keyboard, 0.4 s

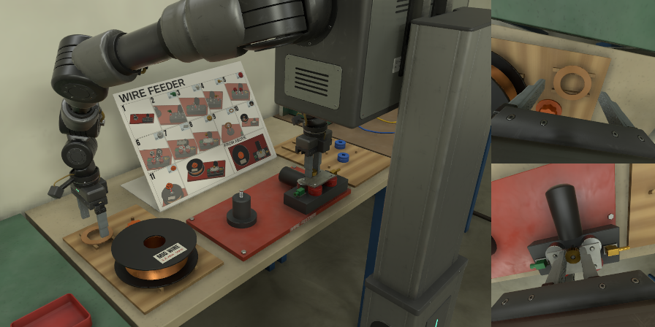R 188 636 1181, 0 100 0, 71 0 70, 26. L -399 672 980, 0 100 0, -66 0 75, 102. Base. Camera 731, -1 46 89, 100 1 0

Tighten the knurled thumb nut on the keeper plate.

R> d1 f1 e51 x26
